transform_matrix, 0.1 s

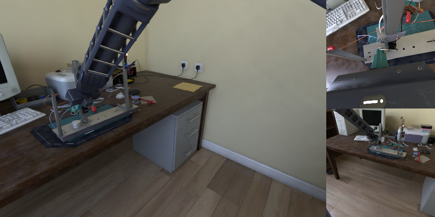R 839 677 146, 49 50 -71, 71 -71 0, 0. Camera 158 390 442, 90 -10 -42, -10 -100 2
matrix: 0.503 0.709 0.495 0.839 0.503 -0.706 0.499 0.677 0.703 -0.002 -0.711 0.146; gripper: 0.000

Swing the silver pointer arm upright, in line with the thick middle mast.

matrix: 0.502 0.708 0.497 0.849 0.502 -0.706 0.499 0.668 0.704 -0.001 -0.710 0.156
